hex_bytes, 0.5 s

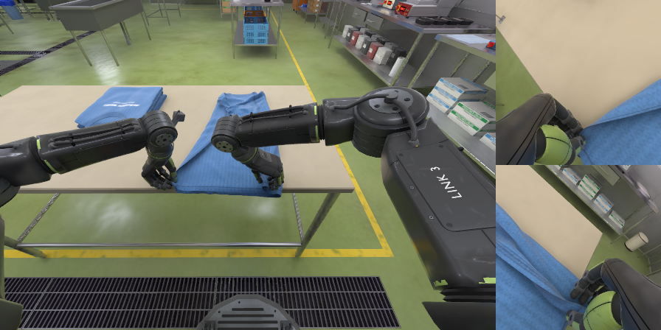R 56 463 366, -1 100 0, 100 1 9, 15, tips 15 32 124, 21 62 125, 4 62 125, -13 62 121, -28 62 109. L -239 477 377, 29 95 -6, 93 -30 -21, 0, tips 14 -47 122, 17 -57 126, 3 -53 124, -12 -49 122, -27 -51 109. Base. Head 0 47. Camera 1301, 0 73 68, 100 0 0

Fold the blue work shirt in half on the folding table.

8187F97DE8347FD78CAE28017CC7FD8008517FE80084B8008008587FF7FF861800800800800800800800FFF800800800800800800800800800800800800800800800800800800800800
